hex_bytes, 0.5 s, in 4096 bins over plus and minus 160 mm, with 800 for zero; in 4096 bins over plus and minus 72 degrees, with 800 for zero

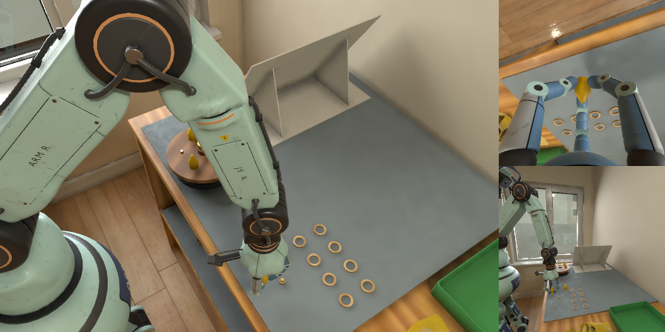R 19 779 365, 0 100 0, 28 0 96, 17, tips 0 -15 145, 15 9 145, -15 9 146. Base. Camera 844, -1 76 65, 100 1 0

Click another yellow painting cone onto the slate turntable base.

B10C4F6BA7FF80997BFC1800800800800800800800800800800800800
